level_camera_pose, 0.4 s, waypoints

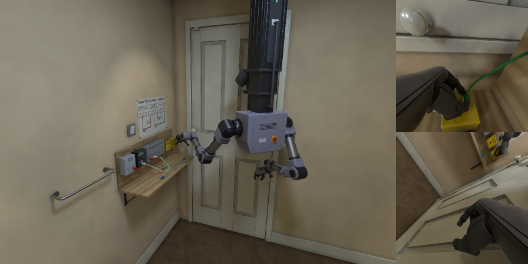R 538 855 1718, 6 90 42, -93 -11 36, 15, tips 14 25 124, 22 67 126, 5 43 74, -11 40 66, -27 38 59. L -212 578 1917, -72 62 32, -28 17 -95, 2, tips 13 -33 124, 21 -57 126, 5 -45 62, -12 -43 56, -28 -40 51. Base. Camera 1532, 0 24 97, 100 0 0
R634714679506590542407489536015t500500500i500500500m500500500r500500500l500500500 L447644729428562532472517405002t500500500i500500500m500500500r500500500l500500500 B500500500

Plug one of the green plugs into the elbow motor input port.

R634714679506590542407489536016i500501500 L447644729428562532472516405000t503482494i498518492l500501501
